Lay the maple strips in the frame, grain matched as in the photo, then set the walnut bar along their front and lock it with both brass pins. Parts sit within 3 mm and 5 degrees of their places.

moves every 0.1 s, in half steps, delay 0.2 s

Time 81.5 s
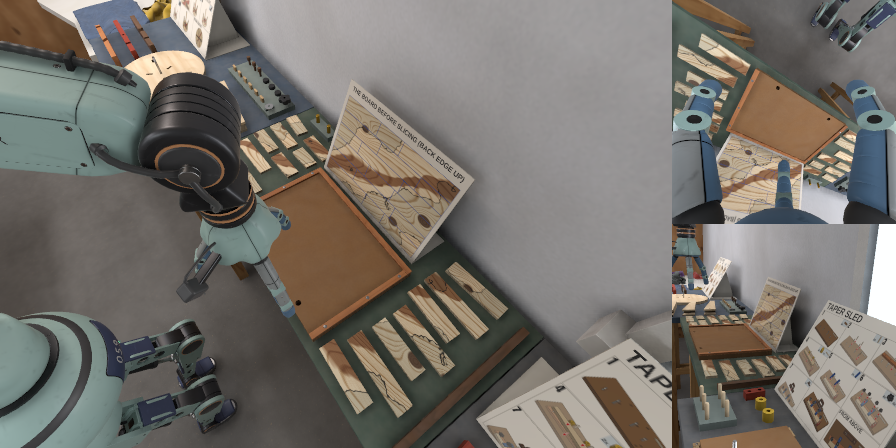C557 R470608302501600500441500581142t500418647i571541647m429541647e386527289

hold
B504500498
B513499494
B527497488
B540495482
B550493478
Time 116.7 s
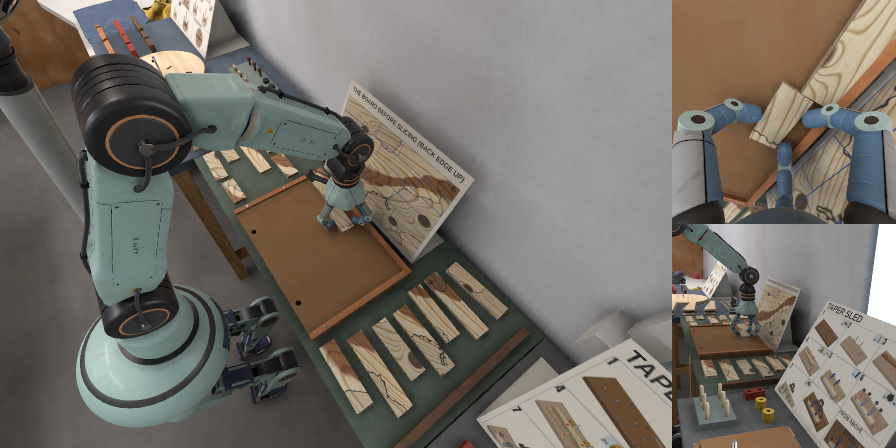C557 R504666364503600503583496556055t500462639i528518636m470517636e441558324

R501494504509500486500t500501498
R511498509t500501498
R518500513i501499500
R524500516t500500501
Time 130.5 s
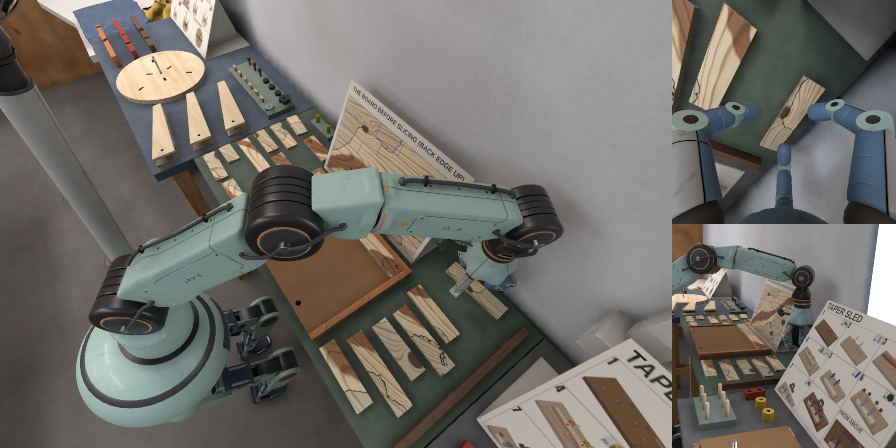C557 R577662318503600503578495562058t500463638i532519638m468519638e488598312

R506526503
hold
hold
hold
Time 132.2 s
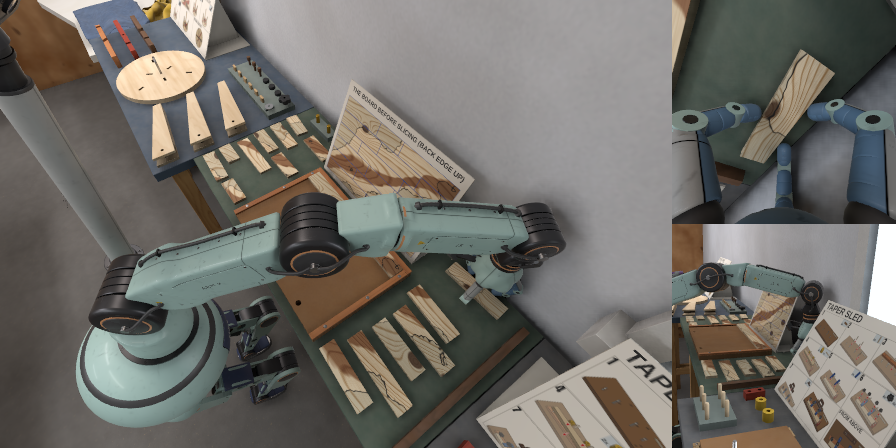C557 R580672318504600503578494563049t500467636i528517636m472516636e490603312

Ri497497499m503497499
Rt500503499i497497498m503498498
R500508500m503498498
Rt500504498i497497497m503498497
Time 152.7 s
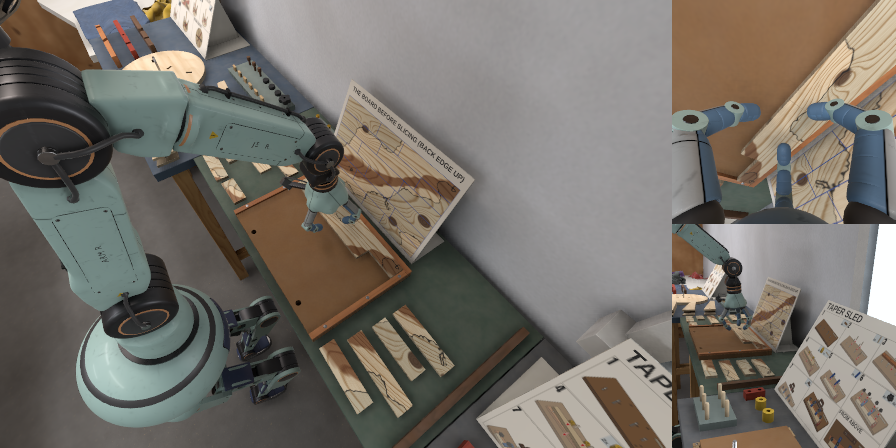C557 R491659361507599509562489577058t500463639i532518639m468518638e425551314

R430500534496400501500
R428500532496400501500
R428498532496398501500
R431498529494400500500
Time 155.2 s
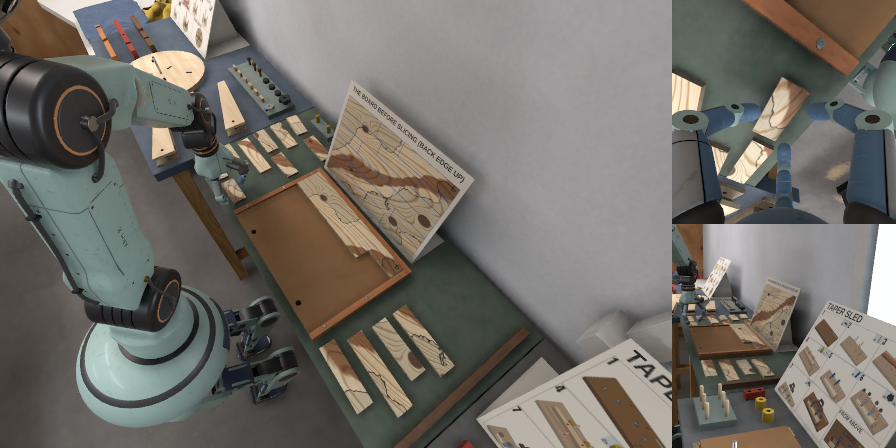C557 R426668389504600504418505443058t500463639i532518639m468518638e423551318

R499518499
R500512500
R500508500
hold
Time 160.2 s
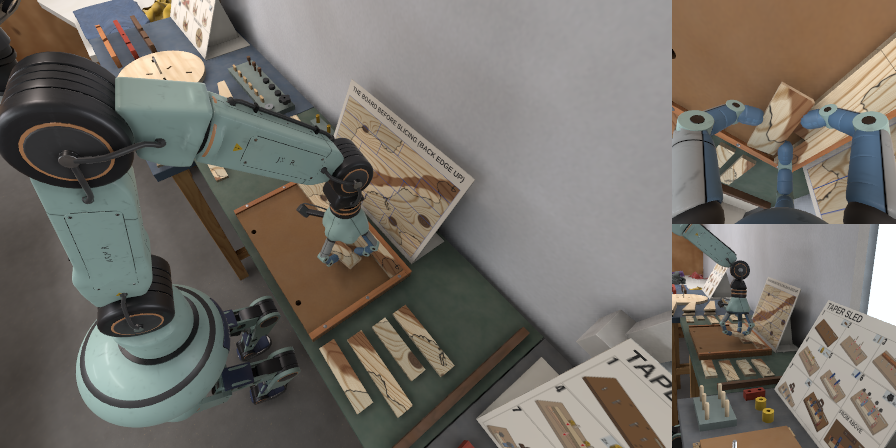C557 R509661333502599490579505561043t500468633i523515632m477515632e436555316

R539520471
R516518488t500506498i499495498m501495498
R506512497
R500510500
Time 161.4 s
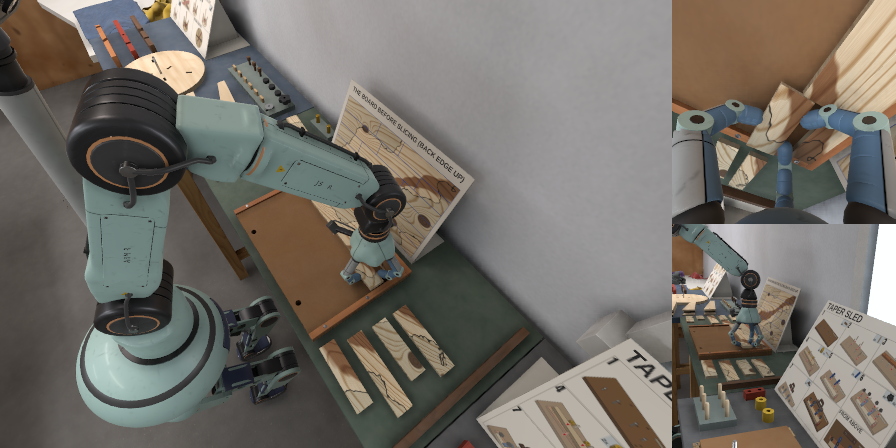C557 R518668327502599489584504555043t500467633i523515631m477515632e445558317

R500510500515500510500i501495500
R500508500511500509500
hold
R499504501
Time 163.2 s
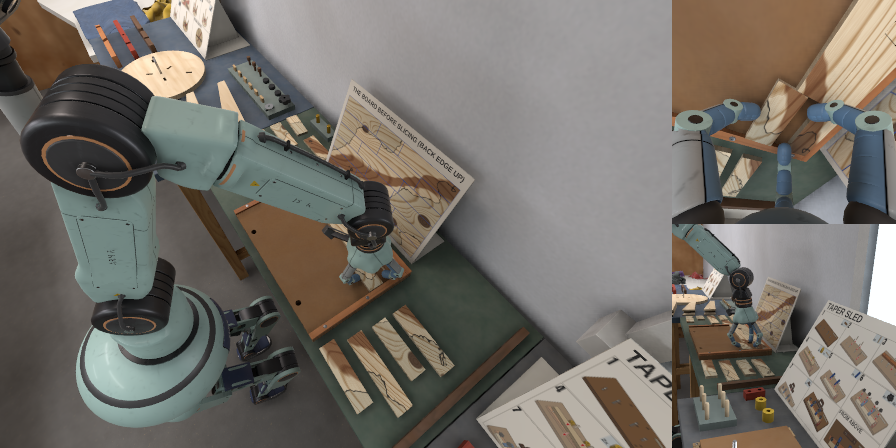C557 R519666328511599508582487555058t500463639i531519638m468518638e441556315

R517500512
R506500503
R497496497
R492490497499500501500t500501500
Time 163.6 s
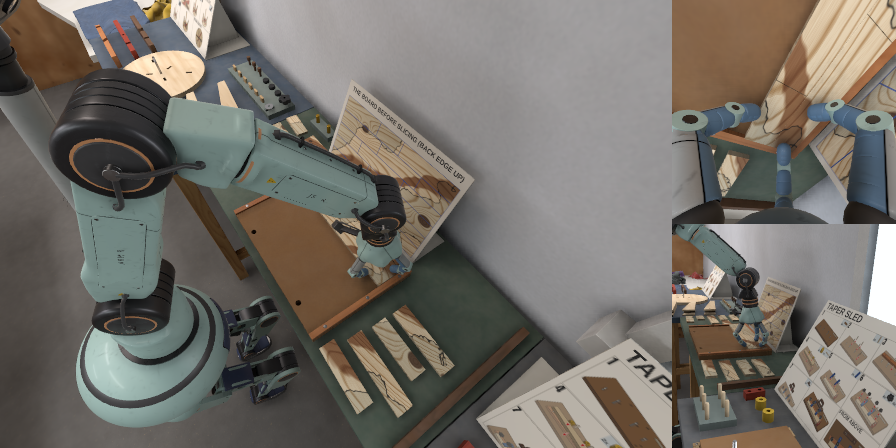C557 R523666331510599507582487555058t500462638i532519638m468518638e444557316

R487478507
R482468525
R469472557500496500500
R453484587500486500500
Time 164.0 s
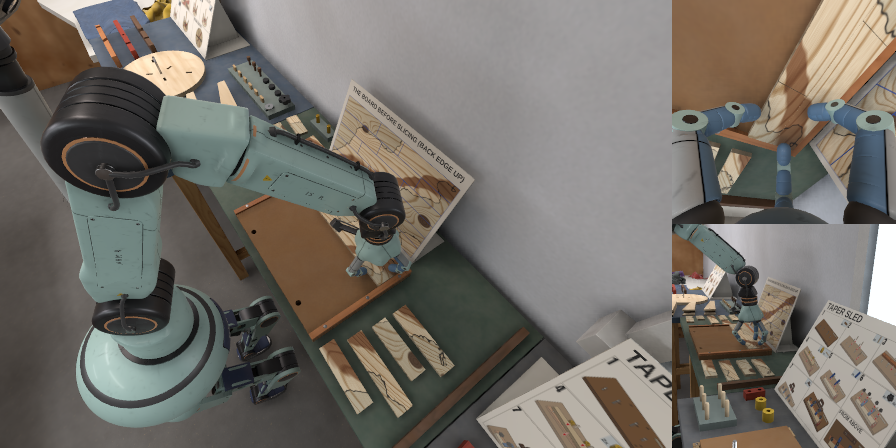C557 R521662332510599507582488555058t500463638i532519638m468518638e440556315

R444492603499466501500
R442496607500446503500
R442498605498426504500
R444498600498414504500
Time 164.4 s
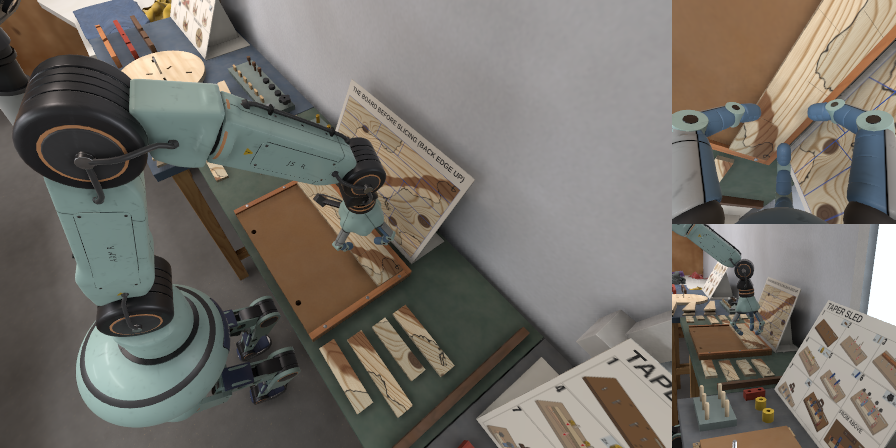C557 R509659354508599508567489573058t500463638i532519638m468518638e435554318

R444498595497412503500
R444500595497410503500
R444500592496410501500
R444500592497410500500
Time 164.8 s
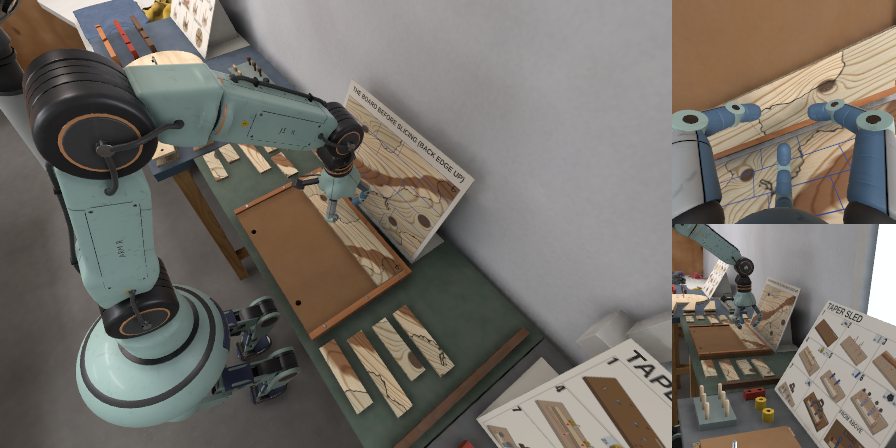C557 R498658372502600507518492598058t500463638i532519638m468518638e436555322

R444500592497410500500
R448500591497412500500
R453500589497412497500
R453500589497412497500
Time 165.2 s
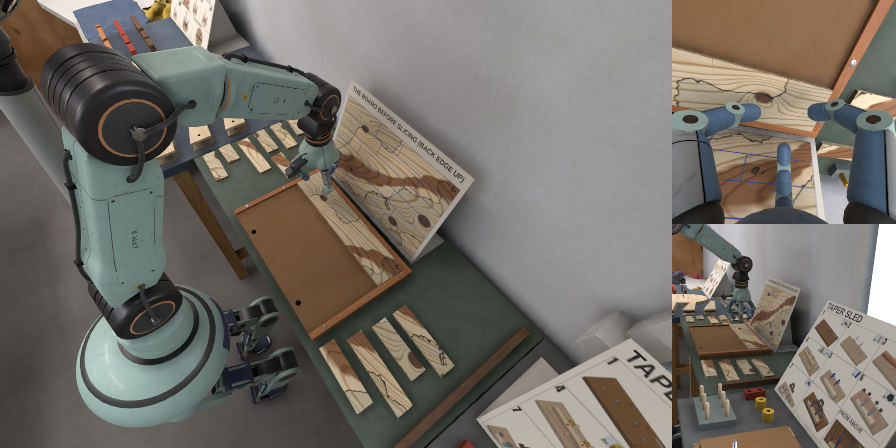C557 R486658392499600504452496588058t500463638i532519638m468518638e437558331

R455502589497414497500
R461502590500414497500
R465502591500412497500
R469500593502412496500
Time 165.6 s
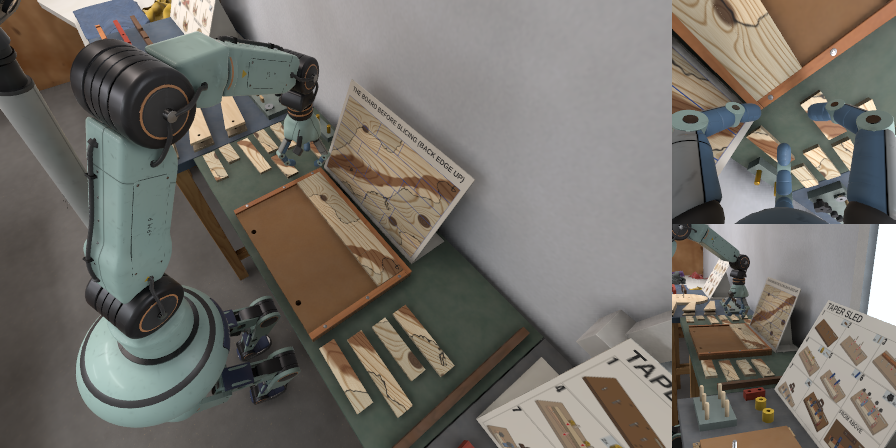C557 R475658414500600500405500532058t500463638i532519638m468518638e438563342

R472500598502416496500
R478500604503424494500
R480504613503442497500
R479510614504462499500
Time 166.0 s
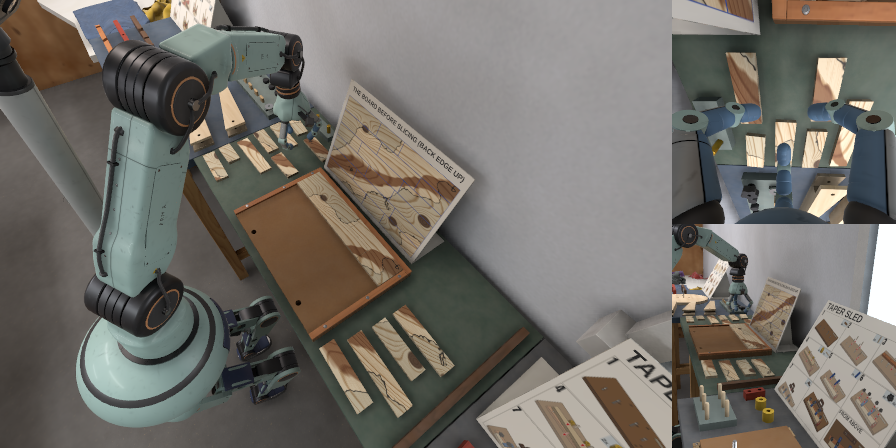C557 R470658432503600501403503478058t500463638i532519638m468518638e438571356

R483526596503482500500
R488538569
R493540537503500500500
R498532513
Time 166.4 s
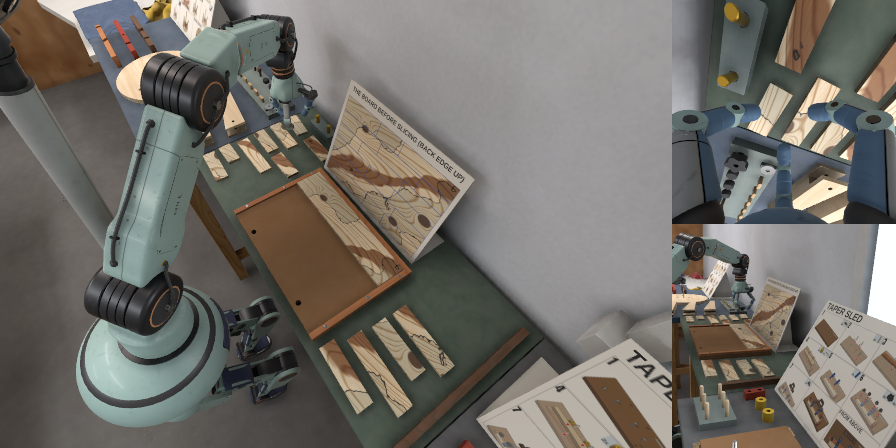C557 R466662454504600502411504454058t500463638i532519638m468518638e437586372

R500518500
hold
hold
hold
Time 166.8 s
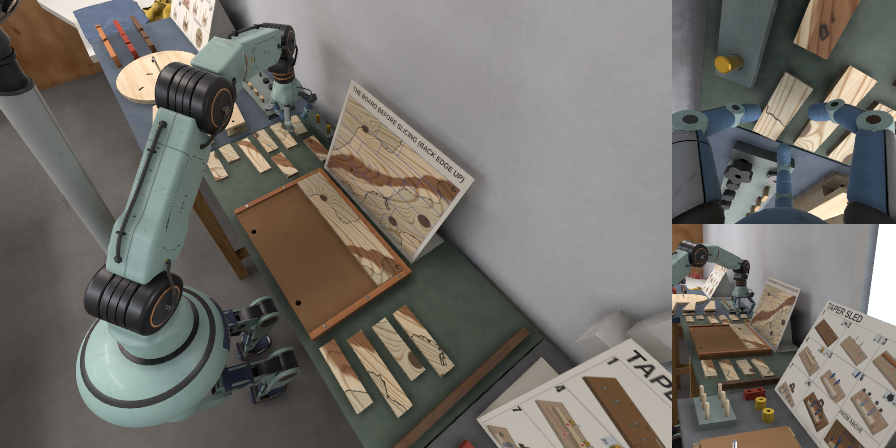C557 R465668457504600504411505454058t500463638i532519638m468518638e437588373

hold
R501508501499500499500
R501516501497500497500
R500520500
R500516500
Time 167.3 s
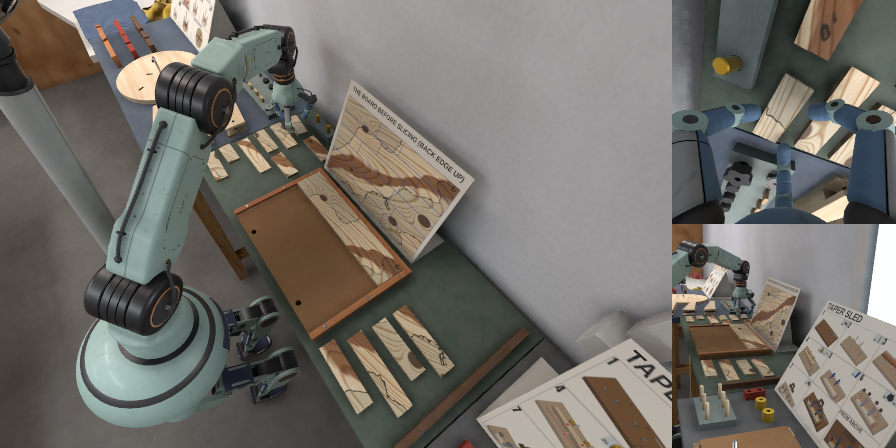C557 R465670457505600502411505454058t500463638i532519638m468518638e437589374

R501512499
R500508500
R500504500
hold
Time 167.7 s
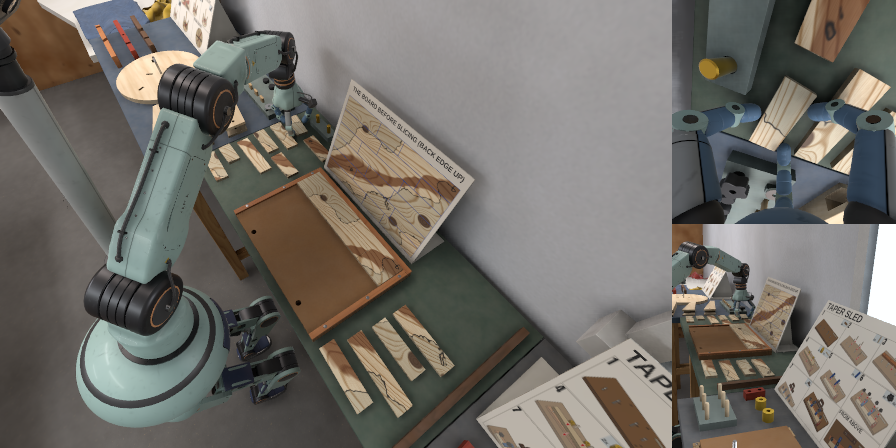C557 R465672457505600503411505454058t500463638i532519638m468518638e437590374

Ri500500501m499501501
hold
Rt500502498i494497495m505497495
R501506501t500509496i499499500m501500500
R501508501t500504499i496497499m504498499
R500508500t500504499i495497499m505497499
R500510500t500501499
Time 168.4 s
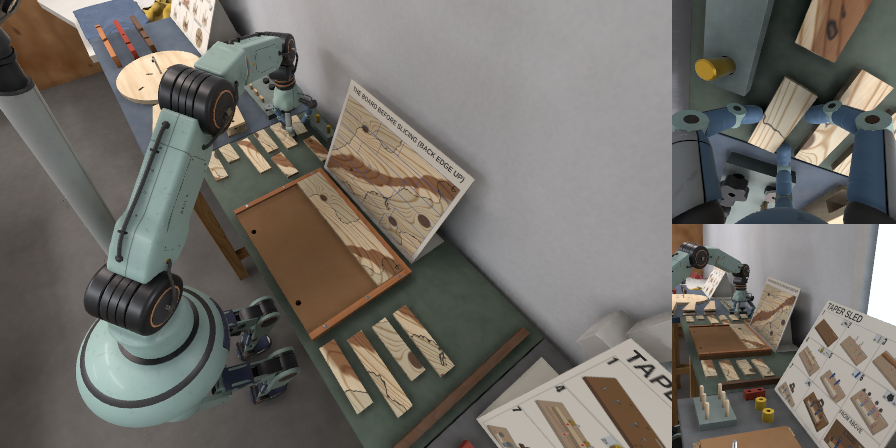C557 R465673457505600503411505454050t500468636i529517636m471517636e438590375

R500512500i496498499m504498499
Rt500503498i497498498m504498498
Rt500504497i497498498
Rt500505497i496497496m504497496
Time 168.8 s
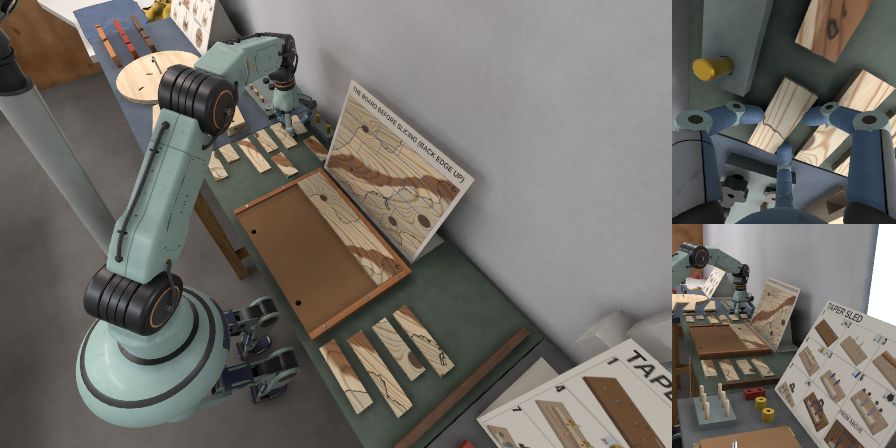C557 R465673457505600503411505454046t500467636i526515634m474515634e438590375

R501504501t500507495i495496496m505496496
R501502501t500507496m504496497
R499496501
R499490501
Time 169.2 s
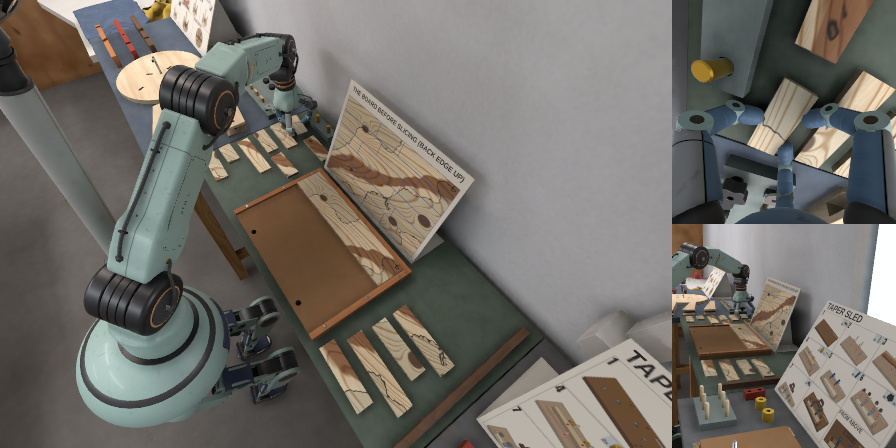C557 R465674457505600502411505454043t500468633i524515632m477516632e438590375

R500482500
R500476500
R500472500t500506498i499496499m502495498
R500476500
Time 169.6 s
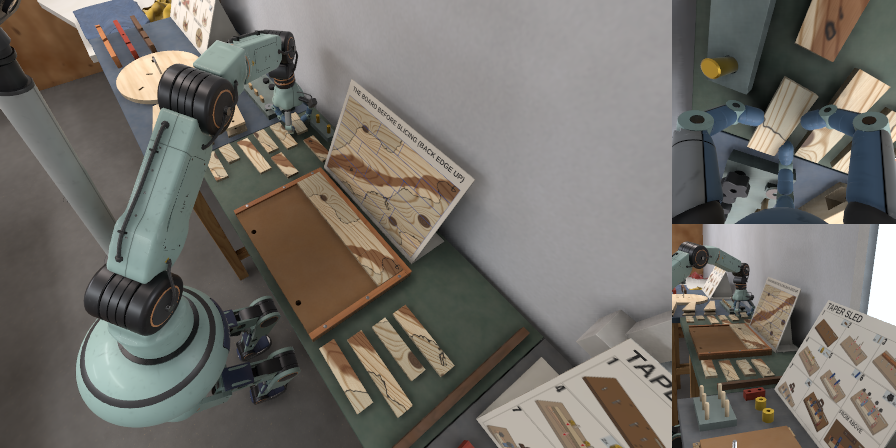C557 R465670457505600503411506454042t500468633i522515631m477516632e437589374

R500486500
hold
hold
hold
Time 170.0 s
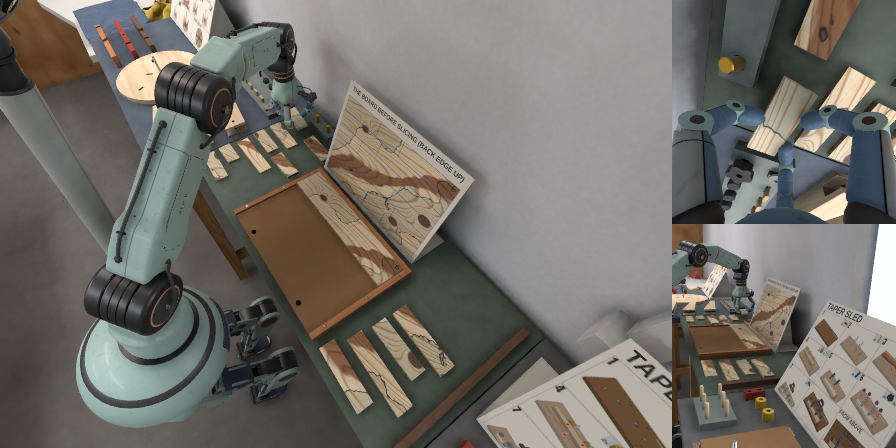C557 R465667457505600503411506454042t500468633i522515631m478516632e437588374

R500488497
R500476489500502500500
R502472462500506500500
R503474436500518500500
R502482424500546500500
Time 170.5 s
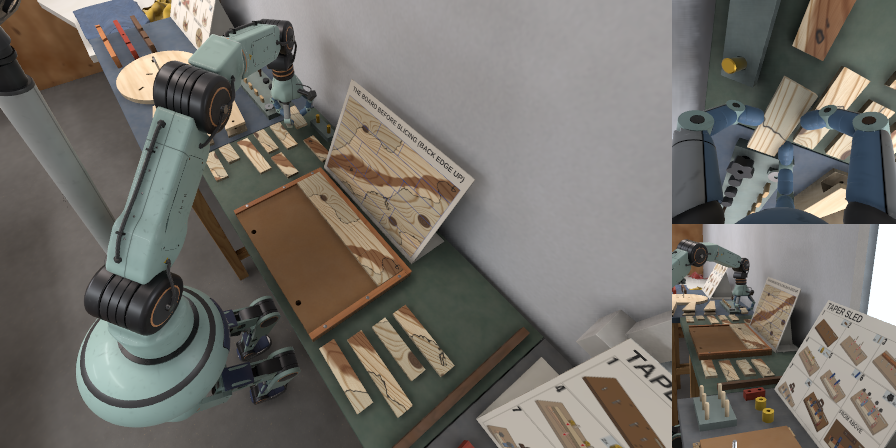C557 R465664455505600503411506455042t500468633i522515631m478516632e437584370

R505492424499574499500
R505498432497588500500i500496499m501495498
R504498441499592501500
R506498442499596501500
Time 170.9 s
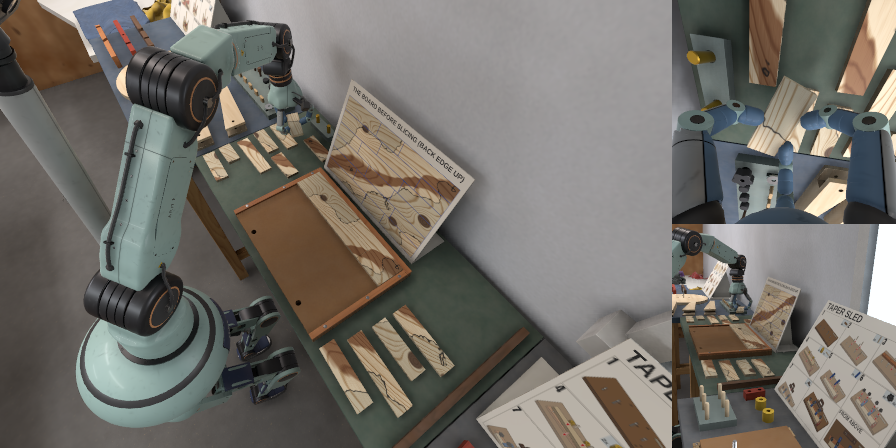C557 R466661439506600501400506494042t500468633i522515631m478516632e436573359

R507498444499596501500
R507498444499596501500
R510498441499594501500
R511498439499594501500
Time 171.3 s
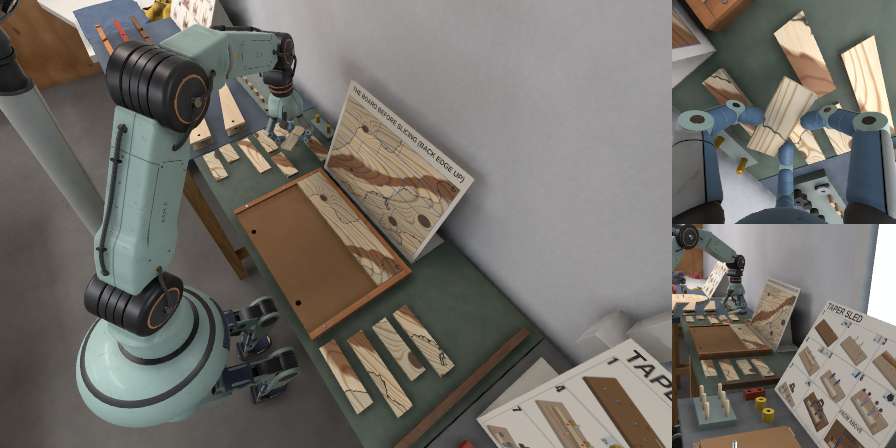C557 R467660427504600497421505560042t500468633i523515631m478516631e437567351

R510498438499594501500i501496499m500494499
R510498438499594501500
R510498435499594501500
R509500434500596503500
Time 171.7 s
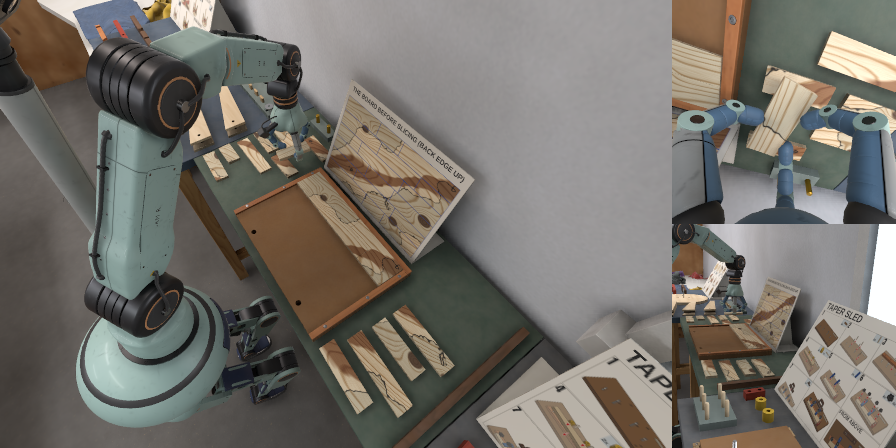C557 R470660412499600496488504599042t500468633i523515631m477515631e437563342

R510500432501594501500
R510500430501594501500
R508502424500590503500i498497499m503497499
R505506415499572501500
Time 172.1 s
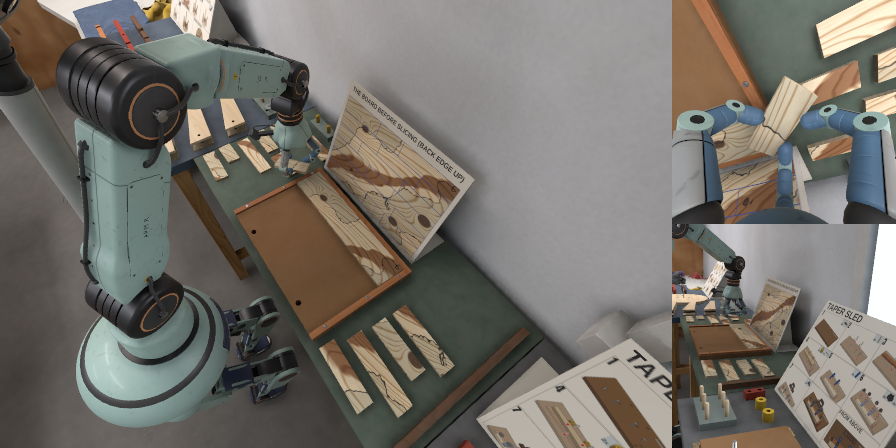C557 R472660399496600499548503588042t500468633i523515631m477515632e435558331

R504512411499552501500
R503518431499528501500
R502522459
R500520483
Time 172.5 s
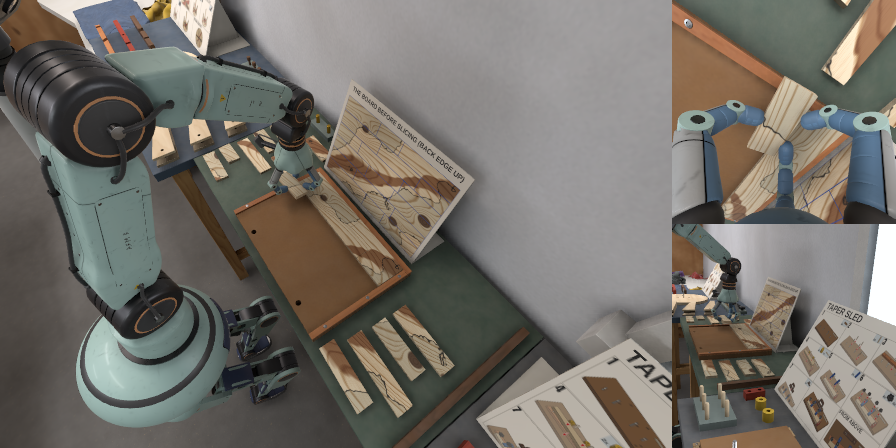C557 R473662380494600502584504554042t500468633i523516631m478516632e430554321

R500514494
R500510500
R500510500
R500510503
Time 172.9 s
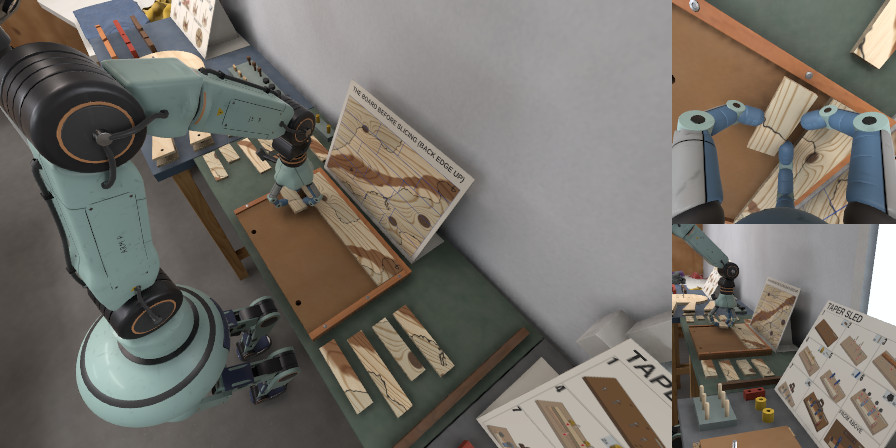C557 R473666377494600501584505554042t500468633i523516631m478516632e431554322

R498510504m502495498
R497506506
R494504506
R496502504
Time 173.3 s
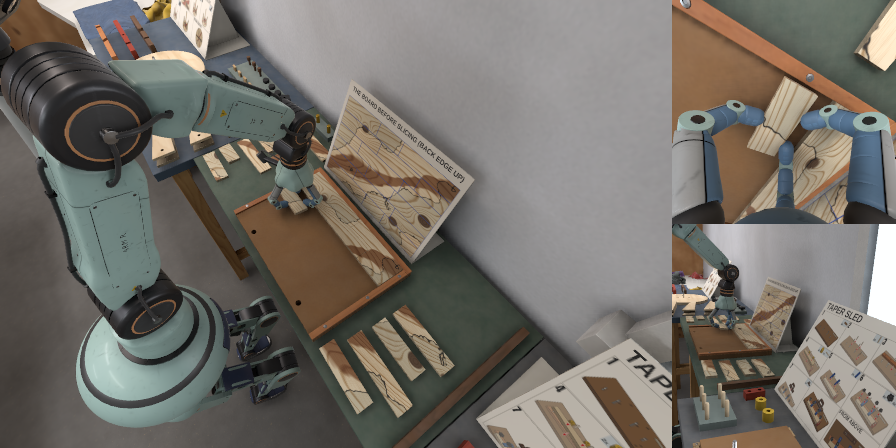C557 R473668378494600501584505554042t500468633i523516631m478516632e432554323

R499502501
hold
hold
hold
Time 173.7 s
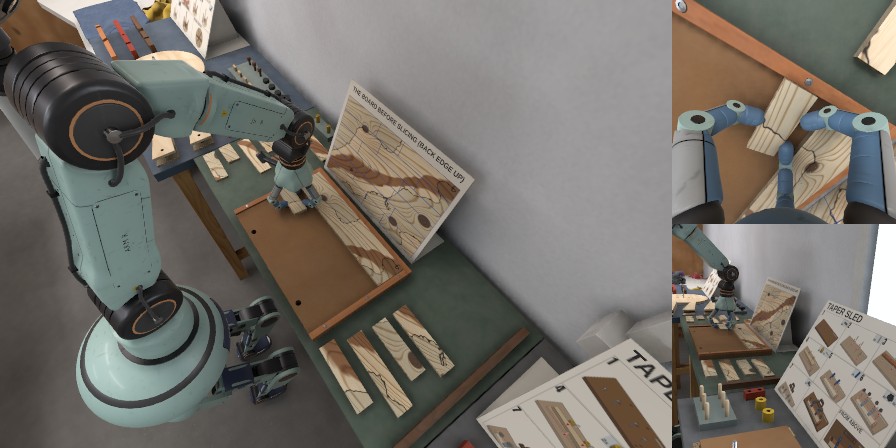C557 R472668378494600501584505554041t500468633i522516631m478516632e432554323

R499498501501500499500t500503499i499498499m501498499
R499496501503500497500t500500501i499500500m500500501
R499496501503500494500t500498503i502501500m498501500
R499494501504500490500t500496505i504502501m496502501
